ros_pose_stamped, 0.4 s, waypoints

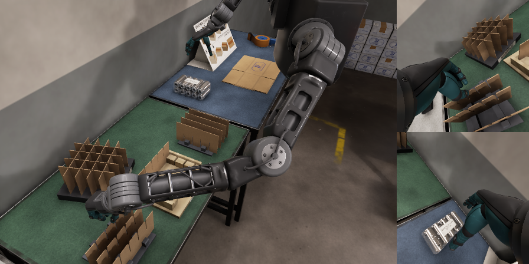R 374 -390 1047, 0 0 -100, 100 0 0, 96, tips 15 -12 123, 21 106 124, 4 106 125, -13 107 122. L 606 524 943, 0 -1 -100, -91 42 0, 13, tips 15 -33 124, 23 -61 125, 7 -61 125, -10 -40 66. Camera 353 1003 1678, 0 -77 -64, -100 -3 3
right_pose: {position: {x: 0.3742, y: -0.3898, z: 1.0474}, orientation: {x: 0.707, y: 0.707, z: 0.000, w: 0.000}}
right_gripper: {position: 0.0960}
right_thumb: {thumb_x: 0.0149, thumb_y: -0.0119, thumb_z: 0.1231}
right_index: {index_x: 0.0211, index_y: 0.1056, index_z: 0.1242}
right_middle: {middle_x: 0.0039, middle_y: 0.1062, middle_z: 0.1253}
right_ring: {ring_x: -0.0126, ring_y: 0.1067, ring_z: 0.1216}
left_pose: {position: {x: 0.6060, y: 0.5244, z: 0.9430}, orientation: {x: 0.540, y: -0.841, z: 0.002, w: 0.003}}
left_gripper: {position: 0.0134}
left_thumb: {thumb_x: 0.0148, thumb_y: -0.0326, thumb_z: 0.1242}
left_index: {index_x: 0.0233, index_y: -0.0611, index_z: 0.1252}
left_middle: {middle_x: 0.0066, middle_y: -0.0609, middle_z: 0.1247}
left_ring: {ring_x: -0.0099, ring_y: -0.0402, ring_z: 0.0657}

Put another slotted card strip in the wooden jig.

right_pose: {position: {x: 0.3743, y: -0.3898, z: 1.0475}, orientation: {x: 0.707, y: 0.708, z: 0.000, w: 0.000}}
left_pose: {position: {x: 0.6082, y: 0.5274, z: 0.9216}, orientation: {x: 0.541, y: -0.841, z: 0.000, w: 0.001}}
left_gripper: {position: 0.0137}
left_thumb: {thumb_x: 0.0148, thumb_y: -0.0333, thumb_z: 0.1244}
left_index: {index_x: 0.0234, index_y: -0.0615, index_z: 0.1254}
left_middle: {middle_x: 0.0066, middle_y: -0.0607, middle_z: 0.1247}
left_ring: {ring_x: -0.0099, ring_y: -0.0399, ring_z: 0.0659}
